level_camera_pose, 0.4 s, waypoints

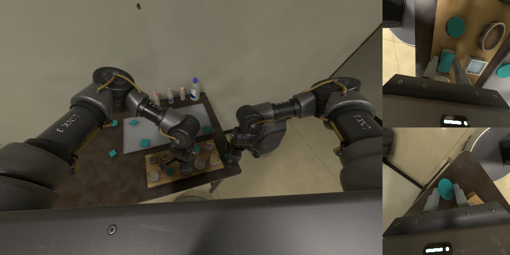R 202 668 268, 0 100 0, -31 0 -95, 35. L -30 637 205, 0 100 1, -26 -1 97, 39. Base. Camera 688, 0 83 56, 100 0 0
R551667317500600500469500405035 L493659301500600501474499597039 B500500500

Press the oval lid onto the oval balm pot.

R550663317500600500469500405025 L492655302500600501474499597039
